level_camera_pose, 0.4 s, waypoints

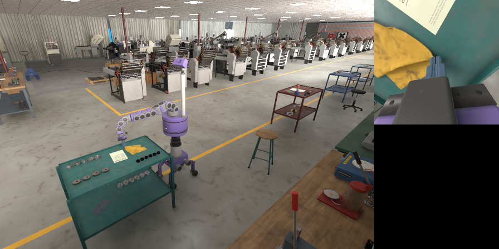R -751 1233 2004, 22 95 -22, -94 27 22, 1. Base. Camera 1256, 0 43 90, 100 0 0
R312808751522595478406527522001 B500500500

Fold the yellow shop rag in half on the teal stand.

R311809751522595477406527522002
